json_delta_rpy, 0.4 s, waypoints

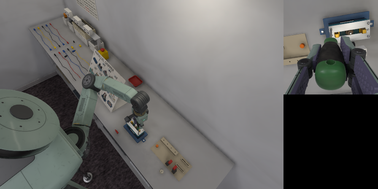R 550 -142 227, 0 0 -100, 27 96 0, 30. Base. Camera 232 -424 1094, 45 39 -81, 68 -73 3

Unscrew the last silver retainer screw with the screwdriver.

{"arm": {"position": {"x": -1.3, "y": 0.5, "z": -3.0}, "rotation": {"roll": 0.3, "pitch": -0.4, "yaw": 29.5}, "grip": 0.00}, "base": {"forward": 0.0, "left": 0.1, "turn_left": 0.0}}
